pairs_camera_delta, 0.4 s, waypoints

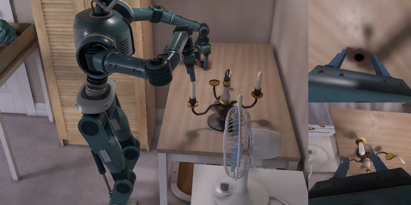R 161 -121 1705, 20 81 55, -14 -53 83, 64. L 290 -245 2358, 3 84 54, -39 -49 78, 76. Base. Camera 1940, -3 -84 -54

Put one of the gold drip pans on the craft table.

R: position x=+0 y=+0 z=+0 rotation rx=+0.0 ry=-0.1 rz=+0.0 | L: position x=-2 y=-30 z=-39 rotation rx=+0.0 ry=+1.3 rz=+0.7 | base forward=+0 left=+0 turn_left=+0.0
